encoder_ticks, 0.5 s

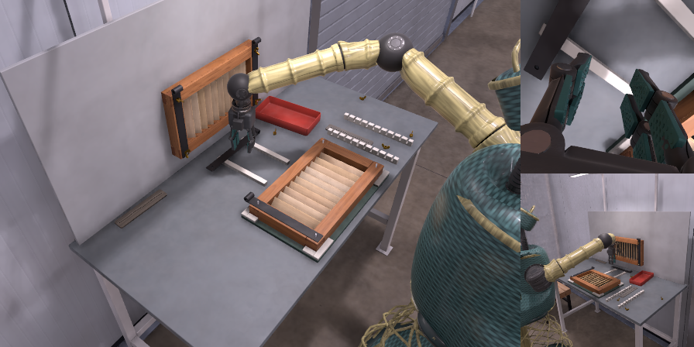R joints 110 5 62 69 -60 -75 -67, 855 136 109, -1 0 -100, -85 -53 1, 45. Torso joints 597. Base. Camera -108 895 1127, 55 -48 -69, -66 -75 0
3303,2101,2758,2833,1361,1192,1288,45,597,0,0,2048

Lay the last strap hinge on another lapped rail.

3262,2050,2719,2632,1399,1160,1378,45,597,0,0,2048
